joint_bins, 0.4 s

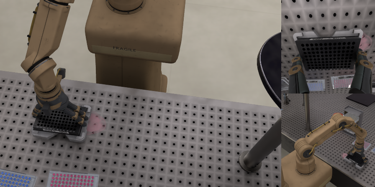R joints 20 55 82 -8 47 -126, 423 -123 32, 7 3 -100, 0 100 2, 106, tips 0 -67 120, 10 69 119, -10 69 120. Torso joints 505. Camera 777 127 836, -50 -5 -87, -14 99 3

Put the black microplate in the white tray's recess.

124 133 123 117 133 136 255 128 128 128 128 128 128 128 128 128 128
